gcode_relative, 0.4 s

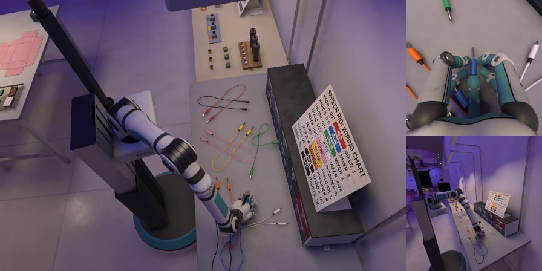R 477 -342 868, 49 46 -74, -4 -84 -54, 27, tips 0 -25 147, 24 -8 147, 12 15 147, 12 -17 93, -21 -6 144. Base. Camera 329 -766 2225, 2 54 -84, 97 -23 -13

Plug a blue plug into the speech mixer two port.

G91 G1 X0.0 Y-0.1 Z-5.2 A0.0 B0.0 C0.0 S26.8
M100 (middle) -3.3 2.5 -0.4
M100 (little) 0.4 -0.3 2.7
